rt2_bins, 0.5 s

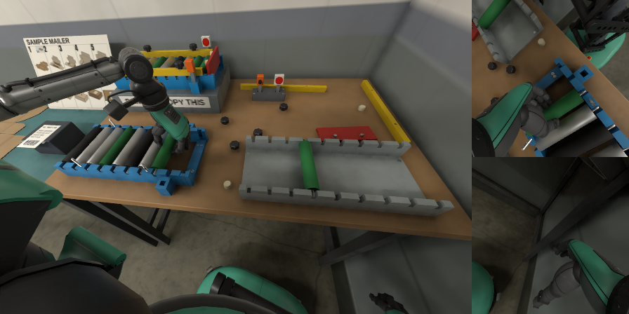R 225 -289 603, 0 0 -100, 100 0 0, 96, tips 15 -12 123, 21 106 124, 4 106 125, -13 107 122, -28 104 102. L 362 371 902, -14 52 -84, -21 81 54, 25, tips 15 -28 124, 21 -68 126, 4 -68 125, -12 -68 122, -28 -64 109. Base. Head 24 42. Camera 148 34 1250, 56 30 -77, 40 -91 -7

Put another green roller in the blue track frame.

0 128 128 128 128 128 128 0 128 128 128 128 128 128 128 128 128 128 128 128 128 128 128 129 127 124 128 128 128 226 128 128 128 128 128 128 128 128 128 128 128 128 128 128 128 128 128 128 128 128
